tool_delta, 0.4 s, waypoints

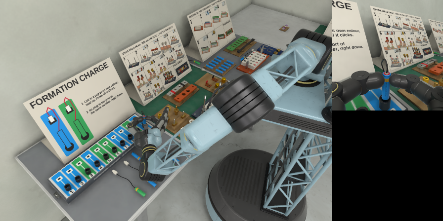R -91 817 783, -17 0 99, 99 0 17, 6, tips 0 -17 158, 30 102 173, 0 12 160, -30 100 174. Base. Camera 915, 0 70 71, 100 -1 0

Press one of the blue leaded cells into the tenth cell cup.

R494499500500500500494t500502499i500500500m500496498r500500500
